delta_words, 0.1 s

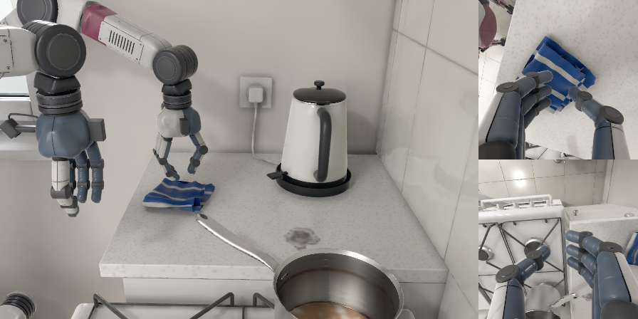R -254 353 624, 1 100 0, 2 0 100, 22, tips 0 -21 145, 23 19 146, 0 19 146, -23 19 147. L -129 441 917, 0 100 0, 92 0 38, 24, tips 0 24 145, 23 -17 146, 0 -17 147, -23 -17 146. Camera 1416, 0 41 91, 100 0 0

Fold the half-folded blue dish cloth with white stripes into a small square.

R right 0 tipaway 0 close 1t500499501i500500500m500500500r500500500 L right 5 down 1 near 7 ccw 9 close 7t500493498i500502500m500502499r500501499
